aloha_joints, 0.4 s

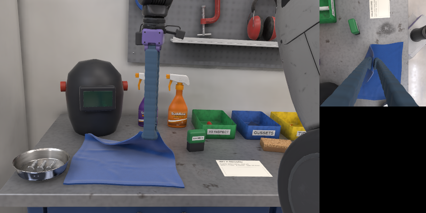R joints 27 27 105 -1 48 -62, 609 -306 101, 0 -1 -100, -58 81 -1, 6. Torso joints 164. Camera 30 349 435, 61 -74 -28, -76 -65 5
[0.479, 0.479, 1.824, -0.018, 0.832, -1.087, 0.03, 0.164]

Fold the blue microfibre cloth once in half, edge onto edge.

[0.449, 0.440, 2.009, -0.016, 0.696, -1.339, 0.04, 0.164]
